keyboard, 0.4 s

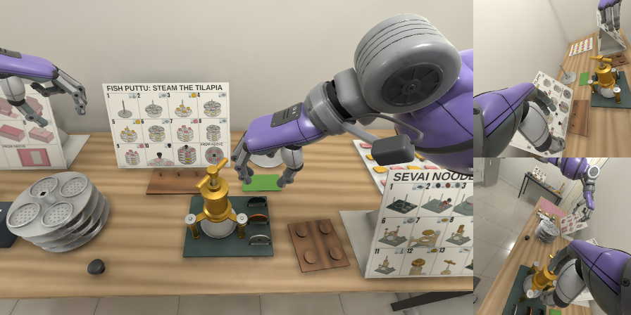R 47 284 211, 0 100 0, -97 0 26, 40, tips 15 19 124, 24 74 125, 7 74 125, -10 40 66. L -356 259 352, 0 100 0, -77 0 -64, 52, tips 15 -13 125, 24 -80 125, 6 -80 125, -10 -40 66. Base. Head 0 48. Camera 622, 0 74 67, 100 0 0

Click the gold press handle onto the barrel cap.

esc
